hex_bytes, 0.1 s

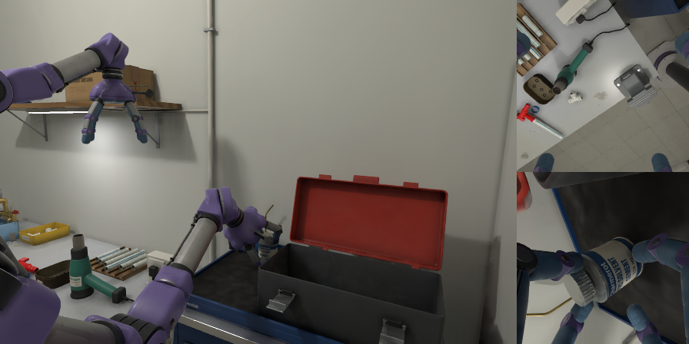R 20 382 963, 45 65 61, -88 41 22, 80, tips 0 -42 177, 57 0 179, 0 57 179, -35 5 180. L -460 44 1005, 0 100 0, 93 0 -36, 195, tips 0 110 179, 110 0 179, 0 -110 179, -110 0 179. Camera 1433, 0 15 99, 100 -1 0

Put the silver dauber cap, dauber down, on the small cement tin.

81688C77E75178A746AA9800800800800800800800800800800800800800800800800800800000800800800800800800800800800800800800
